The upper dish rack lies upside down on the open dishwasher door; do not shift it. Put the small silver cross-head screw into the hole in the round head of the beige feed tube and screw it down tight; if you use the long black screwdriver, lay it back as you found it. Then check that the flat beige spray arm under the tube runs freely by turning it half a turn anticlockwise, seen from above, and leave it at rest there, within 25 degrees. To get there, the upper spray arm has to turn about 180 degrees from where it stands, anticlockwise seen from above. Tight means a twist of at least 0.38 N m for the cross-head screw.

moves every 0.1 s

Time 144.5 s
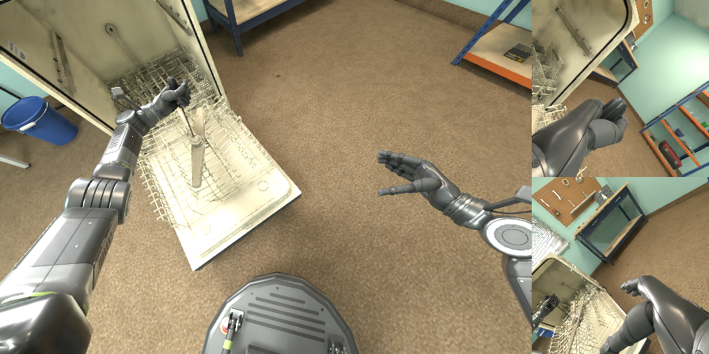C565 R561605297407524527531515594096t515488623i521606624m504606625r487607622l472604602e606598183 L427599375599507510510500400000t536425595i521459568m506462566r490464556l480470563e403580274

L498499498500498498500
L495499505500488499500e490514482
L493499510501479499500e487521474
L490499513501473499500e490523472
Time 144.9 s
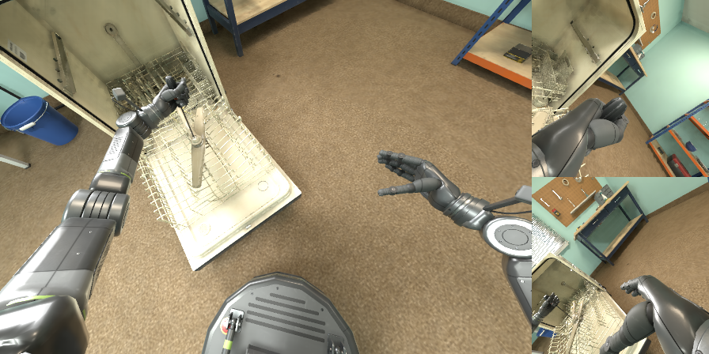C565 R561605297407524527531515594096t515488623i521606624m504606625r487607622l472604602e606598182 L426599378596507525525499403000t536425595i521459568m506462566r490464557l480470563e399585267

L486500516501467499500e495522475
L482500517501463500500
L479499515501461500500
L476499513501460499500
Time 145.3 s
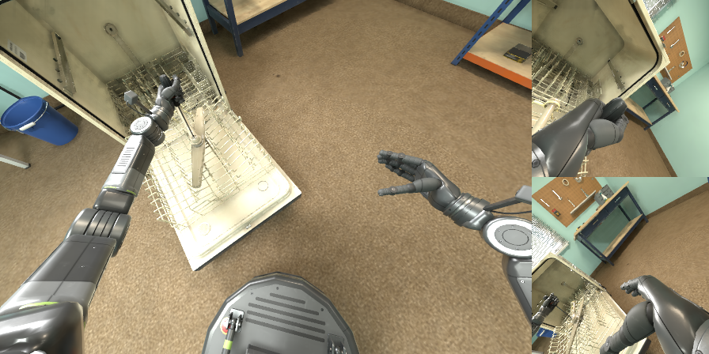C565 R561605297407524527531515594096t515488623i521606624m504606625r487607622l472604602e606598183 L418598387573507568568499427000t536425595i521459567m506463565r490464557l480470563e396590259

L475499510501459499500i499499494m499496499r500497503e514507506
L475499506501460500500i499499493m499495500r499496504e529514511
L475499501501460500500i499500492m498494501r499495504e540515515
L474499498501459500500m499495500r499494503e545509521
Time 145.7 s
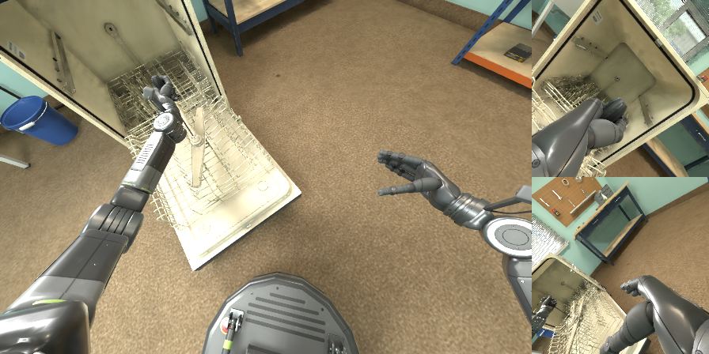C565 R561605297407524527531515594096t515488623i521606624m504606625r487607622l472604602e606598182 L405598392526507596597499474000t536425595i520459568m505461567r490463561l479470563e404593263

L474499495501459500500i500500492m499496498
L476500492501460501500m501498495r500497497
L478500488501462501500
L481500486501465500500
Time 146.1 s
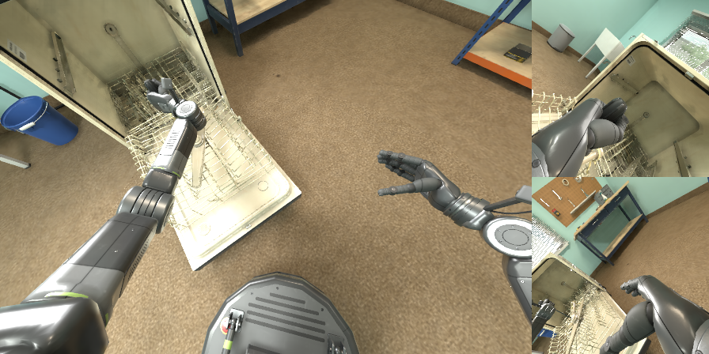C565 R561605297407524527531515594096t515488623i521606624m504606625r487607622l472604602e606598182 L393598389472506596596500529000t536425595i520459568m505461567r490461562l480470563e422591274

L488502489501478500500
L497505495501493500500i501499495m500498495r500501495
L506506502501510500500i501499494m501499494r500501494
L514505507500524500500i502500493m501499493r500501494e473522475
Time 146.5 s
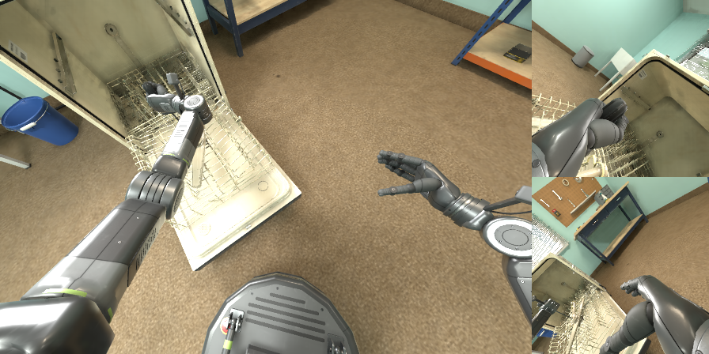C565 R561605297407524527531515594096t515488623i521606624m504606625r487607622l472604602e606598183 L390598388459506591591500541000t536425595i520459568m505461566r490463560l480470563e427588279

L520505508500533500500m501499493r499499493e462524468
L525504508501538500500e458517468
L528504504501540500500r499497496e457510470
L529503500501541500500e457501474
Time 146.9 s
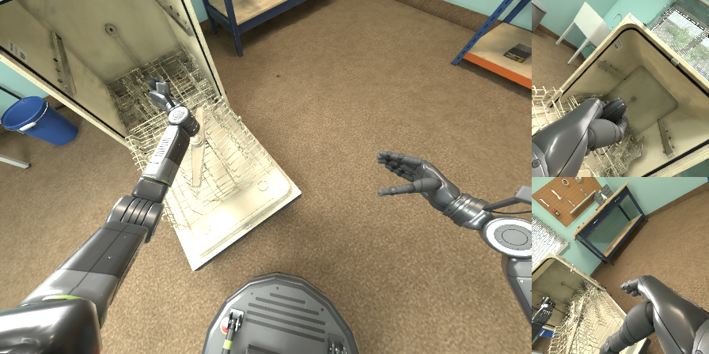C565 R561605297407524527531515594096t515488623i521606624m504606625r487607622l472604602e606598183 L401598392507507600600500493000t536425595i521459568m506462566r490464555l479470563e411594266

L528503496501542499500e460494478
L528502493502542499500e469492484
L527501489501542499500
L527502486500542499500
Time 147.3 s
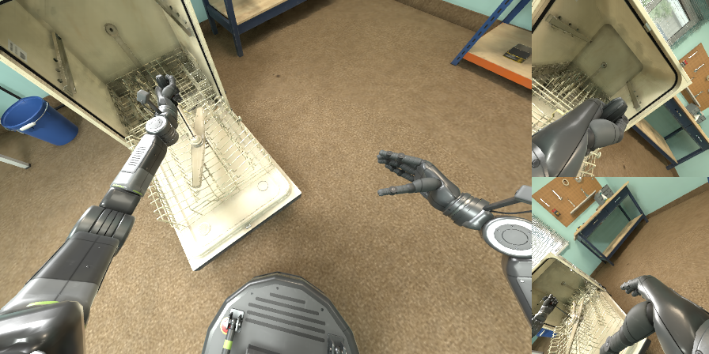C565 R561605297407524527531515594096t515488623i521606624m504606625r487607622l472604602e606599183 L414599390558507581581499442000t536425595i521459568m506462566r490464555l479470563e397590260

L525503481500543500500
L524503477501543499500
L519503476502539499500
L514503478501534499500
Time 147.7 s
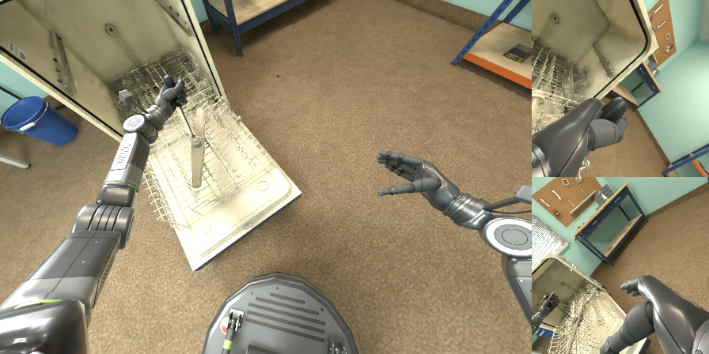C565 R561605297407524527531515594096t515488623i521606624m504606625r487607622l472604602e606599183 L424599382592507539539499408000t536425595i521459568m506462566r490464555l479470563e400589264

L510504480501529499500
L507502483501523498500
L503499488501514498500
L499498496500501499500i499499495m499496498r500497505l500500499
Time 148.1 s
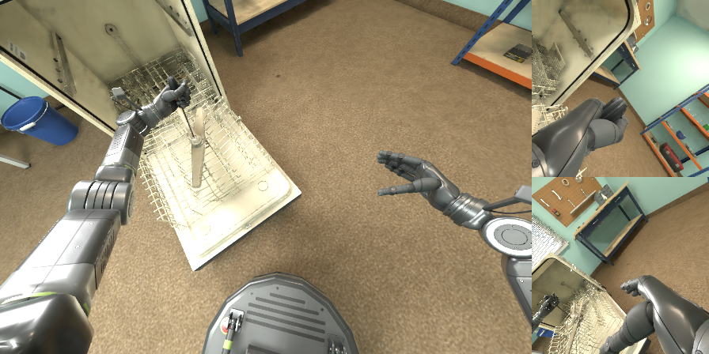C565 R561605297407524527531515594096t515488623i521606624m504606625r487607622l472604602e606598183 L427599375599507511511499401000t536425595i521459568m506462566r490464555l479470563e404581274

L495498505501487499500i499500493m498496498r501497505e489516480
L493498511501478499500i499500492m498496498r501496504e488523472
L490498514501472499500r500495504l500500499e492523472
L486498516501466499500i500500492m499498495r499494503e497522476
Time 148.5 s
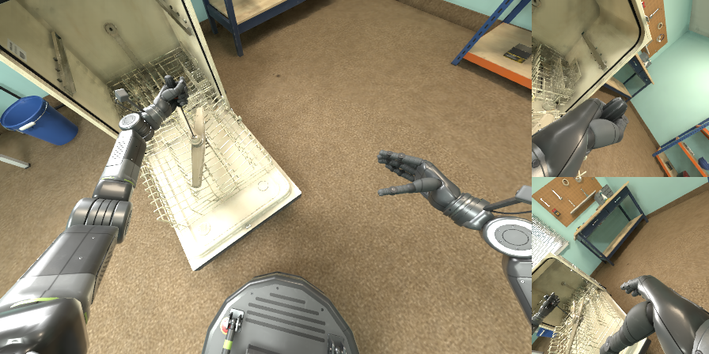C565 R561605297407524527531515594096t515488623i521606624m504606625r487607622l472604602e606598182 L424598381593507537537499407000t536425595i520459568m504461568r491463559l479470563e399588264

L481498516501462499500m501499494e498515481
L479499514501462499500
L477499512502462500500e495495502
L475499508502461500500e506498508
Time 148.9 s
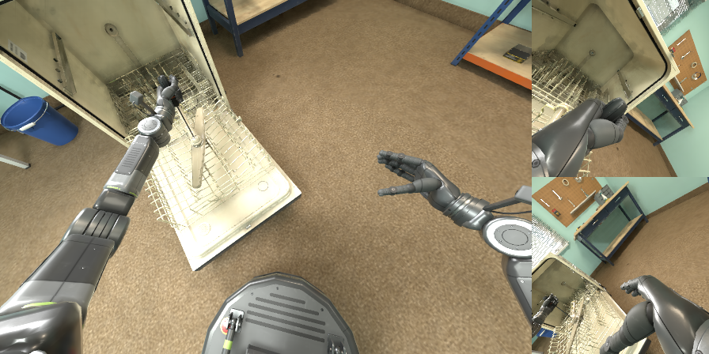C565 R561605297407524527531515594096t515488623i521606624m504606625r487607622l472604602e606598183 L414598389562506579579499438000t536425595i520459568m505462566r490460563l479470562e396590260

L474499504500459500500i501498496m500497498r500502495e521507512
L473499501500459500500i501499494r499502495e534511517
L474500498500460500500i501500493r499501494e542509522
L474500495501460500500i502500493m500497497r498500493e547501527
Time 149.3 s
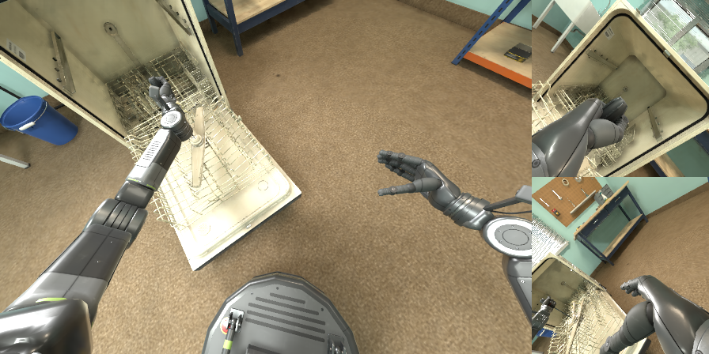C565 R561605297407524527531515594096t515488623i521606624m504606625r487607622l472604602e606598182 L401598391510506599600499490000t536425595i520459568m505462567r490463561l479470562e406592266

L476500491501461500500r499499492e549493531
L479500488500462500500i502500493m500497496e548484534
L483500487500467500500e545476534
L491502491500479501500e532480524
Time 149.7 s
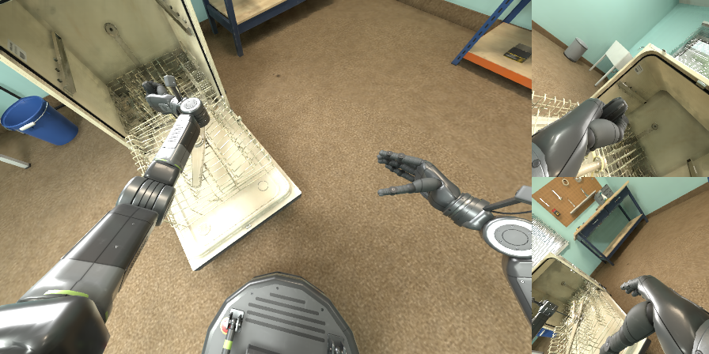C565 R561605297407524527531515594096t515488623i521606624m504606625r487607622l472604602e606598182 L390598387459506591591499541000t536425594i521459568m505462566r489464555l479470562e424587278

L499504497501495500500e512493508
L508505504501513500500i500498495m500497497r501498505e487513487
L516505509500527500500i499499494r502497505e469522474
L522505509501535500500i499500492m500497496r502497505e459521467
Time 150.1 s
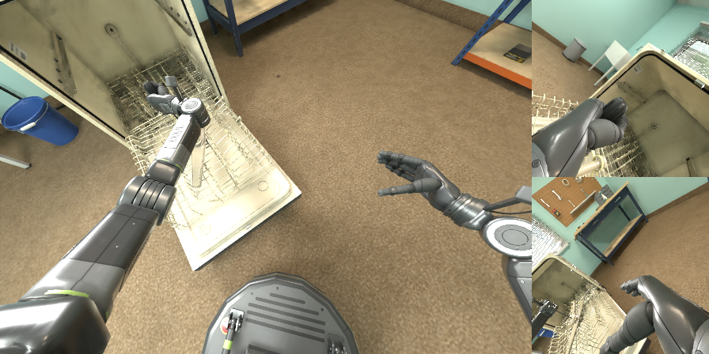C565 R561605297407524527531515594096t515488623i521606624m504606625r487607622l472604602e606598183 L392599389470507595595500530000t536425594i520459568m505462567r490464557l479470562e420590275

L525504507501539500500i499500492m500498495r501495504
L527504503501541500500i500500492m500498494r500495503
L529504501502541499500m500498494r499495502
L529504497502542499500
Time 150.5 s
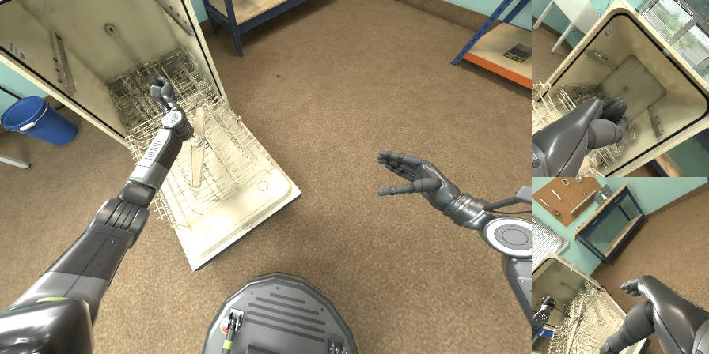C565 R561605297407524527531515594096t515488623i521606624m504606625r487607622l472604602e606598183 L405599392523507597597499477000t536425594i520459568m506462566r491461562l479470562e403592264

L528504493502542500500
L525504490501539500500
L521505488500534500500i501499495m500497498r499502495
L519505484500533499500i501499494m500496498r498502494l499500499e525521499
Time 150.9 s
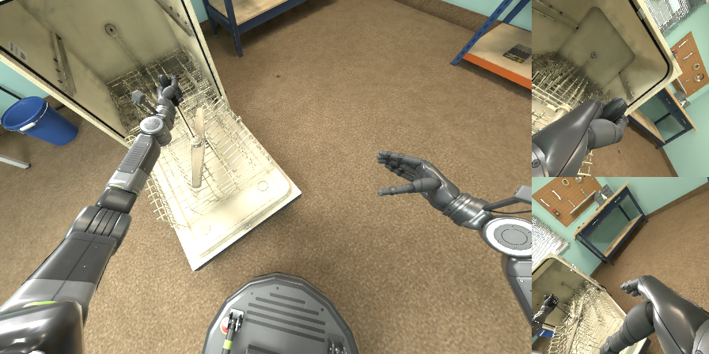C565 R561605297407524527531515594096t515488623i521606624m504606625r487607622l472604602e606599183 L416599390568507573573499432000t536425594i520459568m506462566r491461563l479470562e398591261

L520505479501536499500i501500492r497501494l499500498e521510508
L520504477502538499500m499497497r496499492l498500498
L515504478502534499500i501500492r498499492
L510504480501528498500m499498495r500498493
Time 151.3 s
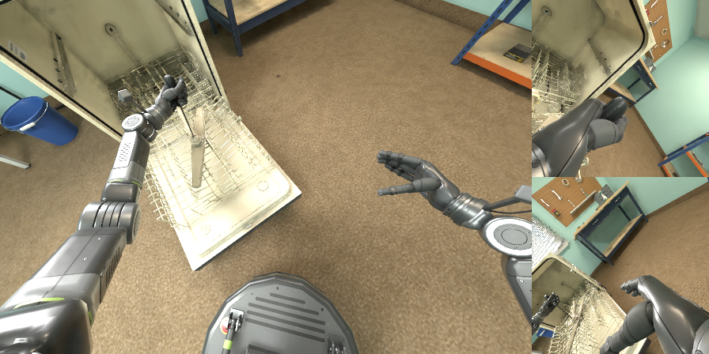C565 R561605297407524527531515594096t515488623i521606624m504606625r487607622l472604602e606599183 L424599381594508534534499406000t536425594i520459568m505462567r488465557l477470560e402589266

L507504482501525498500
L505504484501520499500
L503504489501512499500
Li500499495m500497497r502497505
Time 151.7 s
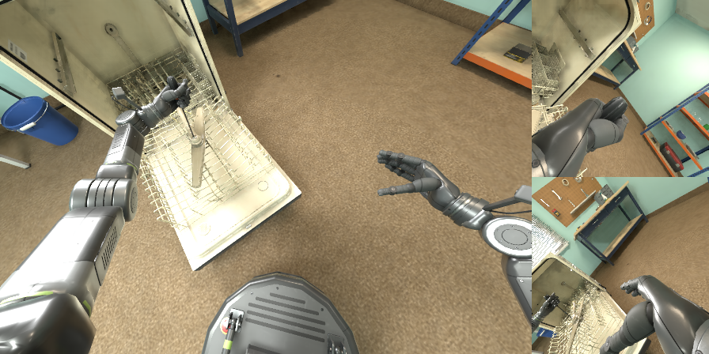C565 R561605297407524527531515594096t515488623i521606624m504606625r487607622l472604602e606598183 L427599376599507511511499401000t536425594i521459568m505462567r489465555l476470560e405580276

L500504494i500500493m501497496r503497505l500500499
Li500500492r503496504l499500499
L500503494i500500492m501498494r502494503
L500500494m500499493r500494503l499500499
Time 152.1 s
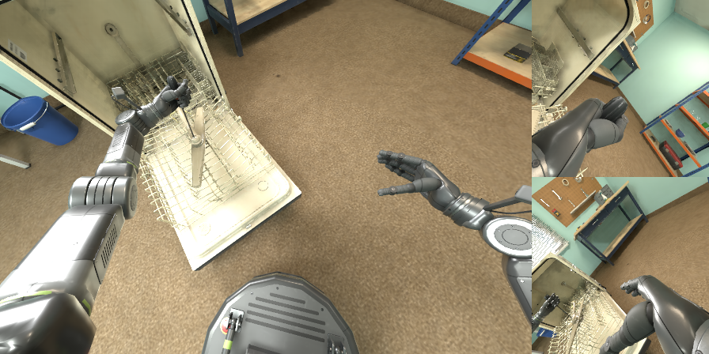C565 R561605297407524527531515594096t515488623i521606624m504606625r487607622l472604602e606598183 L427599376599508510510499401000t536424594i520459568m506462567r492464559l476470559e405580276

L500498495500500498500m499499492r498494503
L497498501500492498500
L494499508501482499500i501499495m499497497r498501495
L492499511501476499500i501500493m500496498r497502494
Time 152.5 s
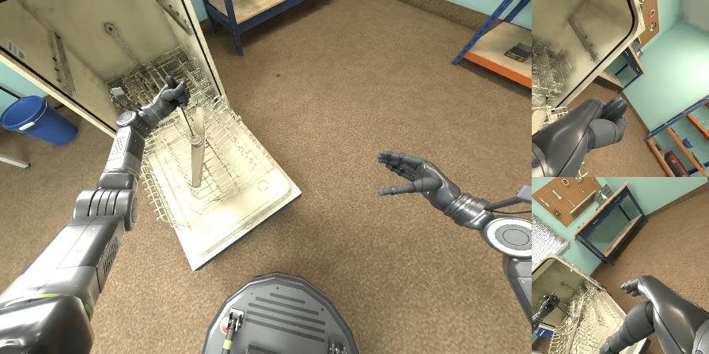C565 R561604297407524527531515594096t515488623i521606624m504606625r487607622l472604602e606598182 L426599378597507523523499403000t536424594i520459568m505463566r491461563l475469559e403586269

L488499514501470499500m500496499r497501494
L484499517500466500500r497499493e497518478
L484499513500469500500i501500492m500497497r499499492e496509485
L487499508501476500500m500497496r501498493e493501492
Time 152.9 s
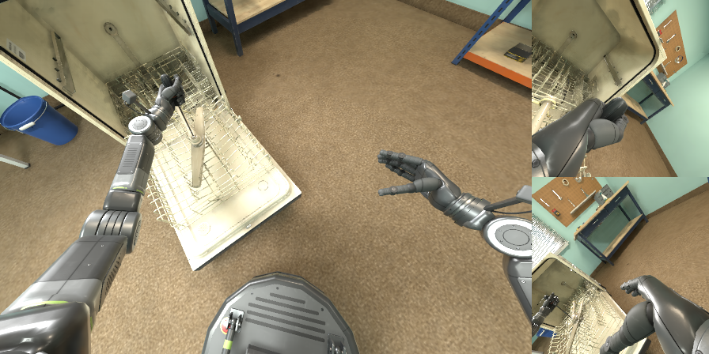C565 R561605297407524527531515594096t515488623i521606624m504606625r487607622l472604602e606598182 L420599386579507561561499421000t536424594i520459568m505462567r488464559l475469559e401594260

L489497506501481500500e485489499
L490497506501482500500e480479505
L485497505501477500500e486480509
L479498505501469500500e503492512
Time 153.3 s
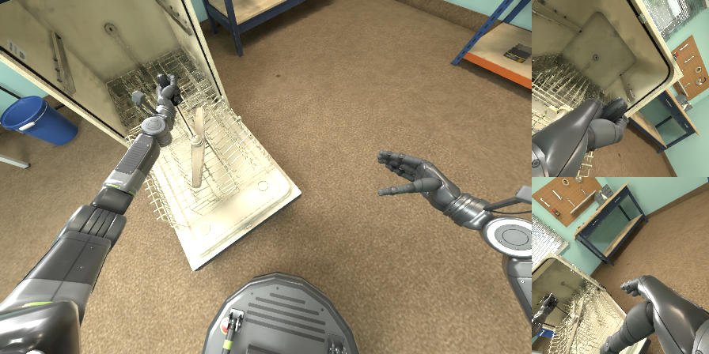C565 R561605297407524527531515594096t515488623i521606624m504606625r487607622l472604602e606598182 L414598390558506581581500442000t536425594i520459568m505462566r489464555l475469559e394587260

L475499504500462500500e520503515
L473499502500460500500
L473499498500460500500
L472498495500459500500
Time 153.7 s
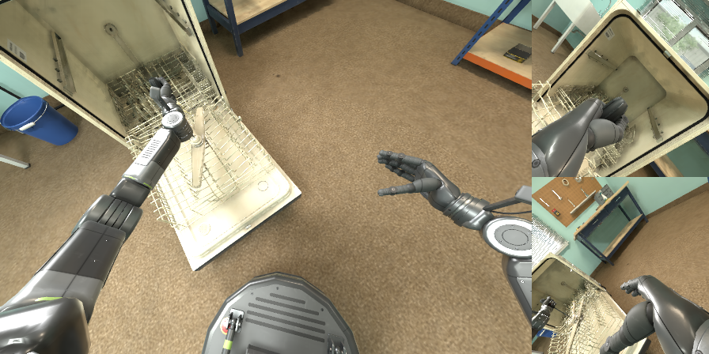C565 R561605297407524527531515594096t515488623i521606624m504606625r487607622l472604602e606598182 L401599391509506599600499491000t536425594i520459568m505462566r489464554l475469559e404589267

L475498492500460500500
L479499489500463500500
L484499488500468500500
L491498492500480500500
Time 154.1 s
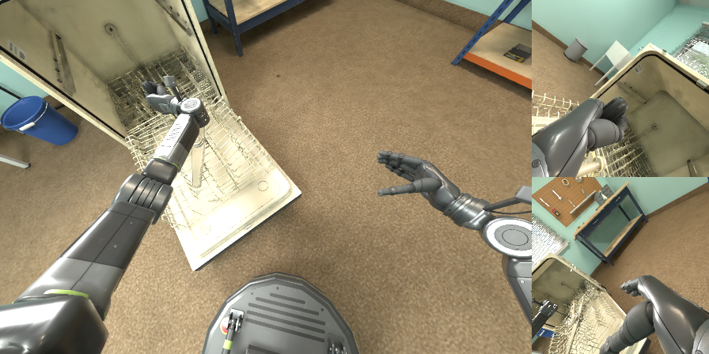C565 R561605297407524527531515594096t515488623i521606624m504606625r487607622l472604602e606598182 L389599388459506591591499541000t536425594i520459568m505462566r489464554l475469559e423586279

hold
Li500499495r501498505
Li500500493r502498505
Lm500498495r503497505
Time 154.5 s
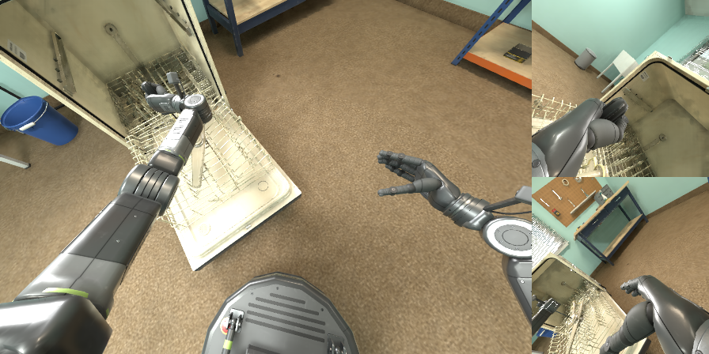C565 R561605297407524527531515594096t515488623i521606624m504606625r487607622l472604602e606598182 L388599387453506588588500547000t536425594i520459568m505462567r490464557l475469559e426583281

Li501500492r502495504
L500500498501500500500r500494503
L500504498i502500492m500498495r498495501
L502508499501502500500
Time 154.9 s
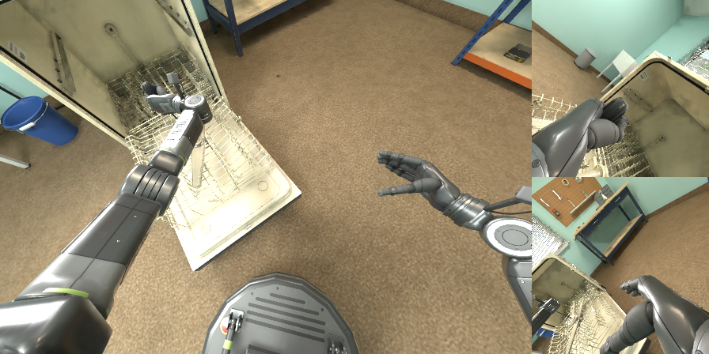C565 R561605297407524527531515594096t515488623i521606624m504606625r487607622l472604602e606598182 L388599387453506588588500547000t536425594i520459568m505462566r492461562l475469559e426583281

L508509503500513499500e484512488
L514508506500524499500e466521476
L519508507501531500500e458521470
L525508507502536500500e457514470
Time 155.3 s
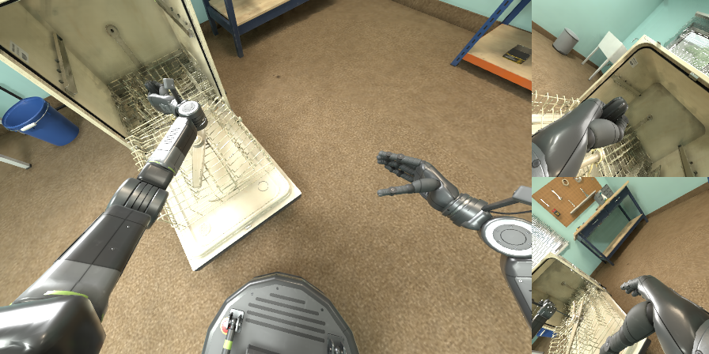C565 R561605297407524527531515594096t515488623i521606624m504606625r487607622l472604602e606599183 L394599391479507598598500521000t536425594i521459568m506462566r491460563l475469559e415589274

L528508504502539500500e456506471
L529507500502542500500e458499473
L528507496502541499500e464495478
L526505493502539499500
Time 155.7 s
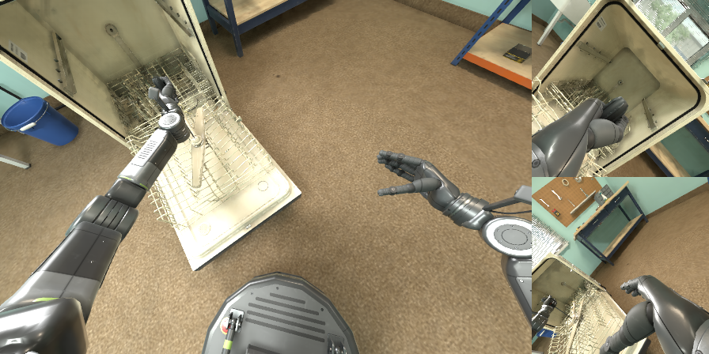C565 R561605297407524527531515594096t515488623i521606624m504606625r487607622l472604602e606599183 L407599393532507594595500467000t536425594i521459568m506462566r491460563l475469559e398588265

L523505491502534499500
L517505490501524499500
L512503492501516499500i500499495m500497498r499502495
L511501493502511499500i499500493m500496498r497502494e533536490
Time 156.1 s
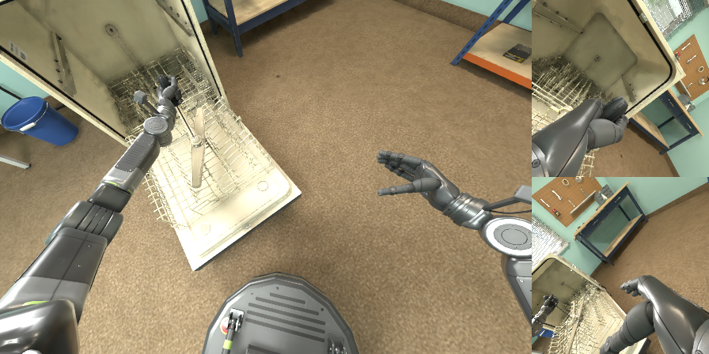C565 R561605297407524527531515594096t515488623i521606624m504606625r487607622l472604602e606599183 L415599391563507578578500437000t536425594i521459568m506462566r491461563l475469559e394587262

L507504492501509499500i499500492r497501494e543542490
L505505489500508499500m499497497r497499493l499500499
L506505488501509499500m499497496r499499492l498499498
L507505490501509499500i501500492r501499492l498499498
